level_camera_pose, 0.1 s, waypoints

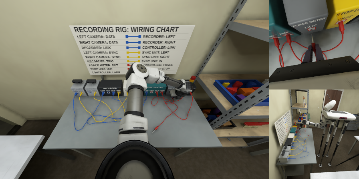R 335 608 504, 0 92 40, 100 -1 1, 12. Base. Head 0 46. Camera 672, 0 72 70, 100 0 0
R584652376500592540600499501012 B500500500 E500500

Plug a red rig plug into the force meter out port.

R584652377501592540600499499000 B500501500 E501500
